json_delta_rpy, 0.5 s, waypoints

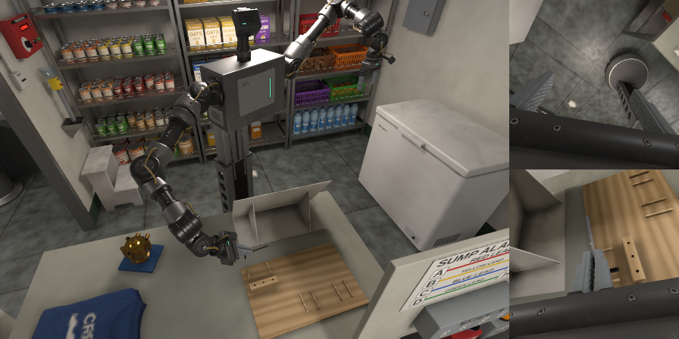R 538 -412 162, 28 73 -63, 91 -40 -6, 5. L 371 517 483, 0 0 -100, 0 -100 0, 110. Base. Camera 1017 -750 1023, -60 49 -63, 65 76 -4

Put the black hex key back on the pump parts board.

{"right": {"position": {"x": -4.5, "y": 8.5, "z": -83.0}, "rotation": {"roll": -3.9, "pitch": 10.7, "yaw": 0.7}, "grip": 0.00}, "left": {"position": {"x": 0.9, "y": 0.2, "z": -0.4}, "rotation": {"roll": 0.0, "pitch": 0.1, "yaw": 0.0}}}
